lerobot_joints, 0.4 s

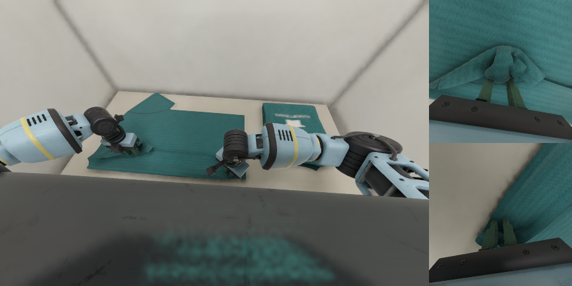R joints 81 22 -93 110 -118 87 -50, 352 -41 821, 0 0 -100, 64 77 0, 13. L joints 74 67 -79 106 71 -74 40, 413 379 822, 0 0 -100, 0 -100 0, 28. Torso joints 469. Base. Camera 141 5 1374, 53 4 -85, 7 -100 0
{"right_j1.pos": 81.3, "right_j2.pos": 21.6, "right_j3.pos": -93.2, "right_j4.pos": 110.0, "right_j5.pos": -118.1, "right_j6.pos": 86.6, "right_j7.pos": -50.3, "right_grip.pos": 12, "left_j1.pos": 74.0, "left_j2.pos": 67.3, "left_j3.pos": -79.2, "left_j4.pos": 106.2, "left_j5.pos": 71.5, "left_j6.pos": -73.5, "left_j7.pos": 40.5, "left_grip.pos": 25, "t1.pos": 469.1, "forward.pos": 0.0, "left.pos": 0.0, "turn_left.pos": 0.0}

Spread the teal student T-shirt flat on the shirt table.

{"right_j1.pos": 82.0, "right_j2.pos": 24.1, "right_j3.pos": -92.6, "right_j4.pos": 108.3, "right_j5.pos": -117.1, "right_j6.pos": 85.2, "right_j7.pos": -54.4, "right_grip.pos": 12, "left_j1.pos": 75.6, "left_j2.pos": 62.5, "left_j3.pos": -78.0, "left_j4.pos": 98.5, "left_j5.pos": 72.6, "left_j6.pos": -75.1, "left_j7.pos": 36.8, "left_grip.pos": 25, "t1.pos": 469.1, "forward.pos": -0.1, "left.pos": 0.0, "turn_left.pos": 0.0}
